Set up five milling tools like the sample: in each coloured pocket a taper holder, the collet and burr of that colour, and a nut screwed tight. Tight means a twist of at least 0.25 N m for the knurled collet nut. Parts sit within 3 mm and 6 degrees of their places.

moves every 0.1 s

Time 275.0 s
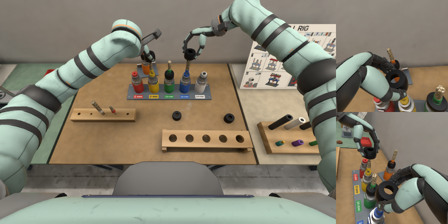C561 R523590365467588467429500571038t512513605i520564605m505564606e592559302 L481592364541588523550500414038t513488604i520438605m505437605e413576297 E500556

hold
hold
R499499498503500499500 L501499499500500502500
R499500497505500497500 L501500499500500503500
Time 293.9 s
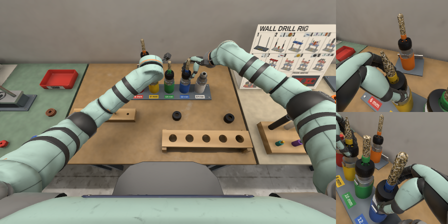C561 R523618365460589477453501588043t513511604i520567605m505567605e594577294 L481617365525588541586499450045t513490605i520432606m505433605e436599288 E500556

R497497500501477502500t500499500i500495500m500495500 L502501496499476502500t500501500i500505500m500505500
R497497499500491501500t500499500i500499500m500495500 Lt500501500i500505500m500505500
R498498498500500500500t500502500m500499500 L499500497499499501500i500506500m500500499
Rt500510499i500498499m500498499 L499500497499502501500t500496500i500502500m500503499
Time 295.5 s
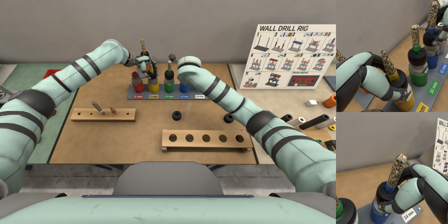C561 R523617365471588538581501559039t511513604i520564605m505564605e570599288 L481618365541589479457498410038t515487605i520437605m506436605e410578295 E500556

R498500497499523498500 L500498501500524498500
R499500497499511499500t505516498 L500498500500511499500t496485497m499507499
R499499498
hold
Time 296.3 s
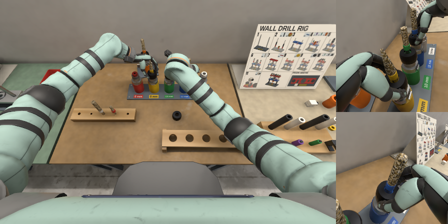C561 R523617364484588544594500534038t513513605i520564605m506564605e558602286 L482617365535588469433500426038t514488604i520438605m505437605e415577298 E500556

hold
R500499500500499500500t502509499i500495500m500495500 L499498500500499500500t498490499i500504500m500505499
R500499500500497500500t500502500i500499500m500499500 L498498501500497500500t499498500i500501500m500501500
R501498500500488500500t500499500i500501500m500501500 L497499500500488501500t500501500i500499500m500499500
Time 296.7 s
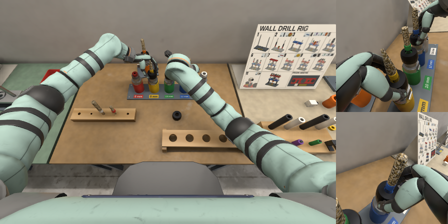C561 R523617364483588544593500536039t513513605i520565605m506565605e559602286 L481617365536588470434500424039t513488605i521438606m505437606e415577298 E500556

R501499501500478500500t500499500i500502500m500501500 L497499499499477501500t500501500i500499500m500499500
R502499501500466500500t500498500i500502500m500502500e554487505 L498499497499465501500t500502500i499498500m500498500
R503499500500457500500t500498500i500503500m500502500 L500499494500456500500t500502500i499498500m500497500e483511485
R504498500500452501500t500494500i500505500m500505500 L502499493501452499500t500506500i499492500m500493500e499527484
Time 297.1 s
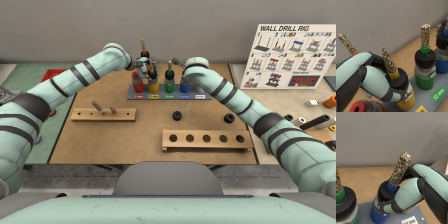C561 R523618364463589528559499581045t513510605i520568605m505568605e580596287 L481618364546589493488499401045t513491605i520434606m505433606e406579292 E500556

R504498501499450501500t500496500 L502498495501449500500t500503500i500492500e516531490
R503498502499449501500 L501497497501447500500t499502500
R502498503499449501500t500502500i500497500m500497500 L501498498501447500500t499497500i500501500m500503500
R502497504499450501500t500504500i500495500m500495500 L502498498500447501500t499495500m500505500
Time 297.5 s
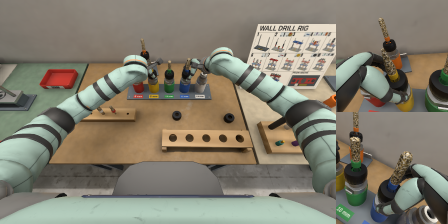C561 R523619364456589492486501599050t513508605i520569605m505570605e597583290 L481617365538588529562499422051t513493605i520428606m505430606e417592289 E500556

R502496505500452501500i500495500m500495500 L503499497500448501500t500495500m500505500
R501495504501460502500t500503500i500495500m500495500 L503499496500458502500t500495500i500503500m500505500
R499495501500470502500t500504500i500495500m500495500 L502500496500469502500t500496500i500504500m500506500e550504498
R498496499500484501500i500495500m500495500 L501500496500483502500t500496500m500503500
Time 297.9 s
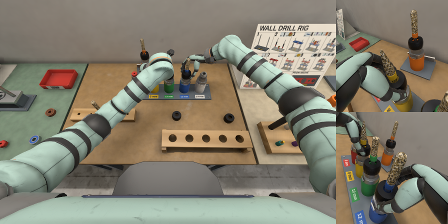C561 R523618365464588470437500578041t513511605i520565605m505564606e590577296 L481617364516588545594499467043t512488605i520432606m505434606e443600287 E500556

Rt500504500i499500500m500499500 L500500497499496501500t500501500i500505500m500501500
R498498498500502500500t500502499i500499499m500498499 L499499497499501501500i500505500m500501499
R499498498500504500500t500508499i500496500m500496499 L499499498500503501500i500506500
R500498498500511500500t501513498i500493499m500493498 L499499499500511500500t500498500i500502500m500503499
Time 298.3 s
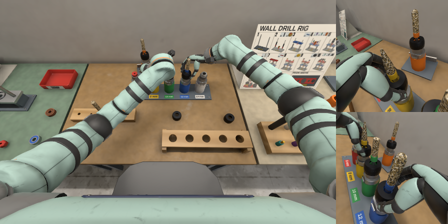C561 R523618365463588472440500580039t512512604i520564605m505564605e590577296 L481617364517588544593500464042t512490605i520436606m505434606e444600287 E500556

R501498497500521500500t502514498 L499499500499522499500t501492499i500504499m500505499
R501499496500534499500t503515498i499492499m500492498e520502487 L498499500499535500500t501487498i499507498m500508498e452494501
R500499495500543499500e515507487 L497498501500545500500t501488498
R499499494500547500500 L497498501500551499500t500488498m500508498
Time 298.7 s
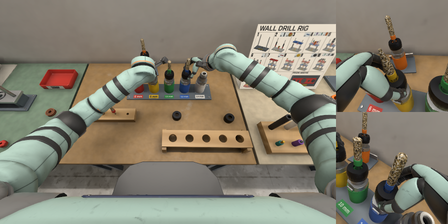C561 R523618365455589494490501600038t512513604i520564606m506563605e598578291 L481618365537589527559500419038t514487604i520437605m505436605e424596288 E500556

R498499494501549501500 L497499501499552499500
R497499495501550501500 L497499502499552499500t499488498
R497499496501550500500 L498499502500552499500
R497498497501550499500 L498498503500551499500
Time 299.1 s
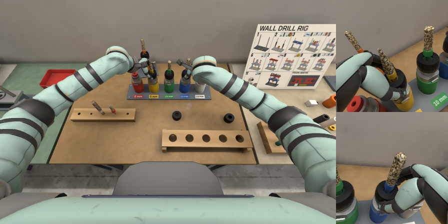C561 R523618364462588528561501579038t511513605i520563606m505563605e588590290 L481618365545589492483499401038t514486604i520436605m506435605e407583291 E500556

R496498498501549499500e428533497 L498498504500549499500
R496498498500541499500t505515498e430525493 L499497504500541498500
R497499497499530499500t504512499i499495499m500495499e447511495 L500497503500530498500t498490499i500505500m500505499
R498499498500516499500t502505500i500498500m500498500 L500497501500516499500t499496500i500502500m500502500
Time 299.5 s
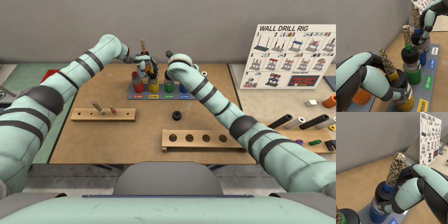C561 R523618364482588543593501536038t511512605i520563606m505563605e562601287 L481618365536588469435500424038t515488605i520437605m506436605e414578297 E500556

R499499499500503499500t500499500i500501500m500501500 L500497500500503500500t499500500i500499500m500499500
R500499500500490499500t500498500i500501500 L499498499500490500500t499500500i500498500m500498500
R500499500500479499500t500498500i500502500m500501500e527499500 L498498499500478500500t500501500i500497500m500497500
R501499501500467500500t500497500i500502500m500502500 L498499498500466501500t500501500i500497500m500497500
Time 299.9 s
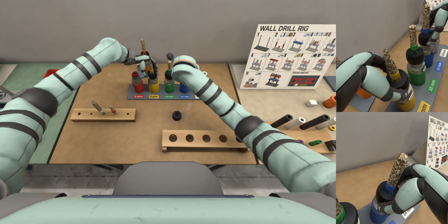C561 R523618364477588541587500550042t511510605i520565606m505565606e566601287 L481618365540589475447500415043t514490605i520435605m506434605e411578295 E500556

R502499501500458500500t500495500i500506500m500505500 L500500494499457501500t500504500i500495500m500495500e483511485
R503498501500453500500t501496500i500507500m500507499 L502499493500452500500t499504500i500495500m500495500e499526484
R504498501499450501500t502498500i500505500 L502498495501449500500i500496500e515531489
R503498502499449501500m500503500 L501497497501448500500t499501500
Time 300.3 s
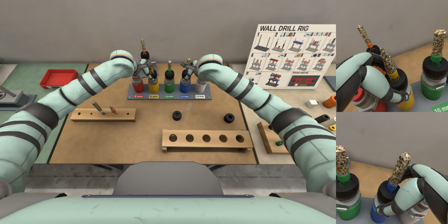C561 R523618364456589512526500597053t512506605i520572606m505572605e591590288 L481618364545589511525499403052t514494605i520429605m506429605e408586289 E500556

R503498503499449501500t501502500m500498500 L501498497501447500500t499498500i500502500m500502500
R502497504499450501500t501505500i500496500m500495500e508474512 L502499497501447501500t499495500i500505500m500505500
R501496505500452501500 L503499497500448501500
R500496504500459502500t500505500m500495500 L502499497500456501500t500496500i500505500m500505500
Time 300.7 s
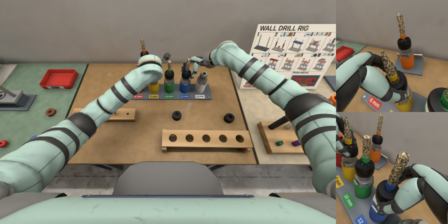C561 R523618365460589478454501589046t513510605i520569606m505568605e595579293 L481617365526588540586498448044t513490605i520433605m506433605e432598288 E500556

R498496501500469502500t500504500i500496500m500495500 L502500496500467502500t500496500i500505500m500505500
R498497499500483501500t500504500i500495500m500495500 L501500496499482502500t500501500i500505500m500505500
Rt500499500i500494500m500495500 Li500505500m499500500
R499498498500501500500i500499500m501500500 L500500497499501501500t500496499i499502499m499502499
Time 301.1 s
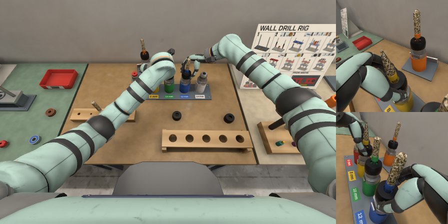C561 R523618365464588470436500577041t513511605i520565606m505564605e589578296 L481617364515588545595499469042t513490605i521437606m505434606e446600286 E500556

R499498498500503500500t500505499i500497499m500498499 L500500497499503501500t501490499i499504499m500505499
R501498498500510500500t500512499i499496499m500496499 L500500498500510501500t501485498i499506499m500507498e481496505
R501498497500520500500t501516498i499494499m500494499 L499499499500521500500t500487498i499507499
R501499496500533499500t501514498m500494498 L497499500499534500500t499489499i499508499m500507499
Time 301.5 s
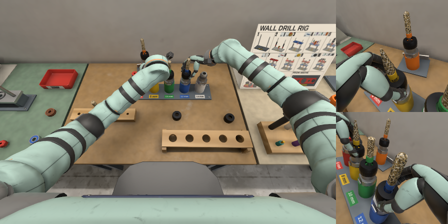C561 R523618365458588479456501590039t513513605i520565605m506564605e594578294 L481617364525588540585500447038t513486604i520436605m505435605e438599288 E500556

R501500495500543499500t501514498i499492499m500492498e517504487 L496500501499545500500t499489498i499509498m500508498
R499500495500547500500e503516488 L497500502499550500500t500488498
R499499495500549501500m499491498 L497500502499552500500t499487498i499508499
R499499496501550501500 L498500502499552499500m500507499
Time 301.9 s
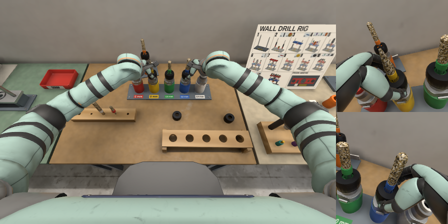C561 R523618364455588511526501597038t512513605i520564606m505564605e597584289 L481618365544589511525500403038t514487604i521437605m505436605e412588290 E500556

R498499496501550500500 L499500502499552499500
R497499496500549499500 L498500503499551499500
R497498497500548499500 L498499504500549499500
R497498497500541499500e433524495 L500498504501541499500
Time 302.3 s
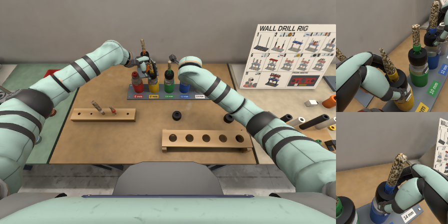C561 R523618364473588540584501555038t511512605i520563606m505563605e575597289 L481618365540589477452499412038t515488605i521437605m506436605e408577294 E500556

R497499498500531499500t503516498m500493499 L500498503500532499500
R498499498499519498500 L500497501500520499500
Lt496486498
R499499498500501499500
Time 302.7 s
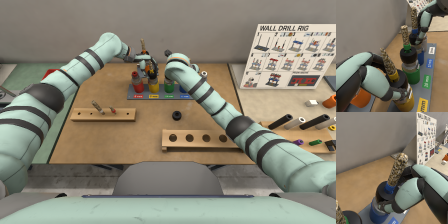C561 R523617364484588544594500534038t512513605i520563606m505564606e559601287 L481618365535588468433500426038t515488605i521438605m505437605e415576298 E500556

hold
L500498499
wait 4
L500498499
hold
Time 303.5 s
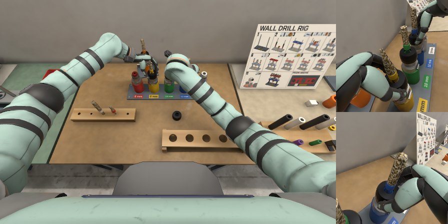C561 R523618364484588544594500534038t512513605i520564606m505564606e559601287 L481618365535588468433500426038t513488605i521438605m505436605e415576298 E500556

hold
hold
Rt502509499i499496500m500495499 L499498500500499500500t498491499i500504499m500504499
R500498500500497500500t500501500i500499500m500499500 L498498501500497500500t500499500i500501500m500501500
R501499500500488500500t500499500i500501500m500501500 L498499500500488500500t500501500i500499500m500499500
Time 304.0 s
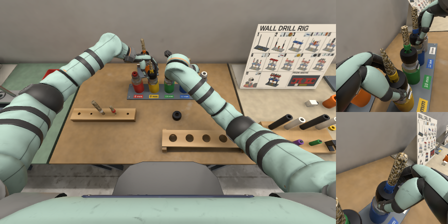C561 R523617364483588544593500536039t512512605i520564606m505564606e560601287 L481618365535588469435499424039t513489605i521438605m505436605e415576298 E500556

R501499500500478500500t500499500i500501500m500502500e530499499 L497499499500477500500t500501500i500498500m500498500
R502498501500467500500t500498500i500502500m500502500 L498499497500466500500t500501500i500498500m500497500
R503498501500459501500t499498500i500503500m500502500 L500499494500458500500t500502500i500498500m500497500e483509486
R503499501499454501500t500493500i500506500m500506500 L502499493500454500500t500506500i499492500m500494500e498524485
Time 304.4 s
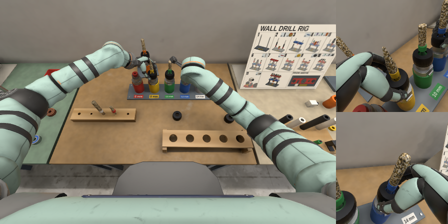C561 R523618364469589534573499569043t513510605i520566606m505567606e579597287 L481618365544589485470499405043t513490605i521435606m505434605e406578292 E500556

R503499501499450501500t500496500 L502498495501450500500t500503500
R503498502499449501500m501504499 L501498497501447500500i499494500
R503498502500450501500t500501499i500500499m501497499 L501498497501447500500t499498500i500501500m500502500
R502497504500450501500t500503499i500497499m501495499 L502499497501447501500t499495500i500504500m500505500
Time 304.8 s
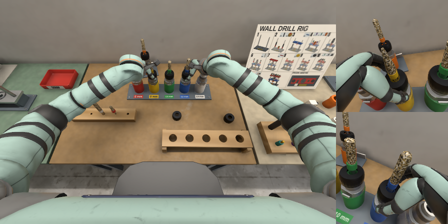C561 R523619364455589498497501600052t513506605i520571606m505571605e596584289 L481618365541588524553499415052t513493605i520428606m505429605e416591290 E500556

R501496505500451501500t500504500i500496500m500495500 L503498497501448502500m500505500e576531496
R500495504500459502500t500505500i500495500m500495500 L503499496500457502500t500496500i500504500m500505500
R498496501500470502500t500505500i500495500m500495500 L503500496499468502500t500496500i500505500m500505500
R498497499500483501500t500504500i500495500m500495500 L501500496499482501500t500496500i500505500m500505500
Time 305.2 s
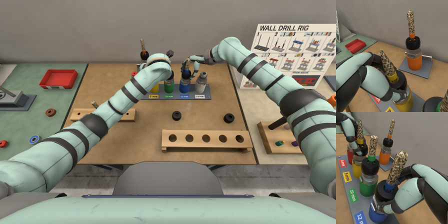C561 R523618365463589472440500580042t513511604i520566605m505565605e590578296 L481617364518588544593499464043t512489605i520433606m506434606e443600287 E500556

R498497499500495501500t500499500i500495500m500500501 Lt500501500i500505500m500501500
R499497498500501500500t500502500i500499500m500499500 L499500497499501501500t500500499i500501500m500502499
R499498497500503500500t500508499i500498500m500497499 L500500497499503501500t500494499i499503499m499504498
R500499498500510500500t501514498i500496499m500494498 L500500498500510501500t501488499i499505499m499507498
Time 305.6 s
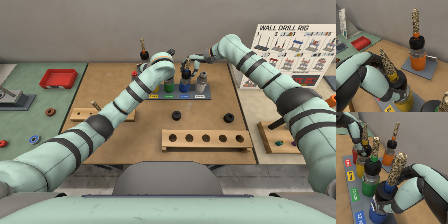C561 R523618365463588471438500578040t512512604i520565605m505564606e590578296 L481617364516588544594500467041t513488604i520435606m506434606e445600287 E500556

R501499497500520499500t501514498i499494499m500493498 L499499499500520500500t501486498i499508499m499509498
R501499496500532499500t502515498i499493499m500492498e520502487 L497499500500534500500
R500499495500543500500i499492499e516508486 L496499501499545500500t499488498i499509499m500509498
R499499494500548500500e504516488 L496499501499550500500
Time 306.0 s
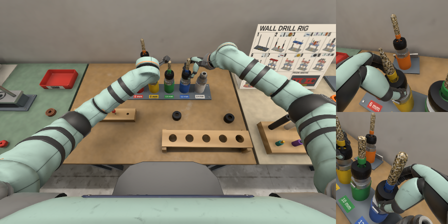C561 R523618365455589490480501598038t512514604i520564605m506564605e598579291 L481618365534589532568501427038t514487604i520437605m505436605e424596289 E500556

R498499495500549500500 L497500502499552499500t498487498i499507499
R498499496501549500500 L498500502499553499500
R497499496501550500500 L498499502499552499500
R497499497501550500500 L498499503499550499500
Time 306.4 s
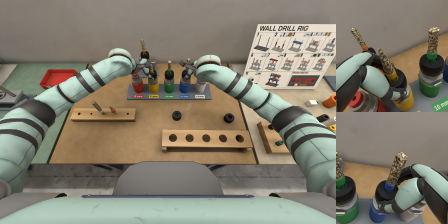C561 R523618364458588520544501590038t512513604i520564605m506564605e588591289 L481618365545589502505499400037t514486604i520437606m505435605e406582291 E500556

R497498497501548499500 L498499504500548499500
R497498498501541499500e432524494 L499498504500542498500
R497499498500531499500t504514498i499495499m500494498 L500498503500532498500t496488498i499506499m500507499
R498499498499518499500t502506500i500498500m500497500 L500498501501519499500t498494499i500502499m500503499
